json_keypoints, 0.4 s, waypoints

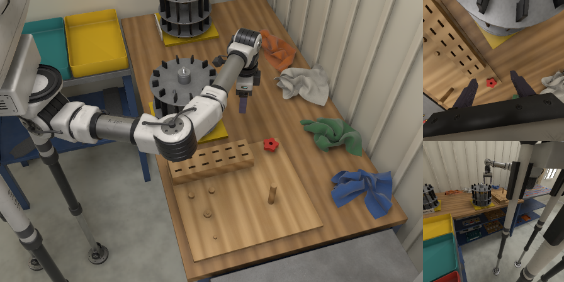R 774 162 1016, 0 0 -100, 15 99 0, 72. Base. Camera 615 -806 1987, 4 64 -77, 100 -7 0
{"arm": {"points": [774.1, 162.3, 1136.1, 766.8, 117.0, 1016.1, 780.7, 207.8, 1016.1]}, "base": [0.0, 0.0, 0.000]}

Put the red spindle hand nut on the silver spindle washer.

{"arm": {"points": [866.3, 111.7, 1007.3, 862.2, 65.8, 887.4, 871.3, 157.3, 887.3]}}
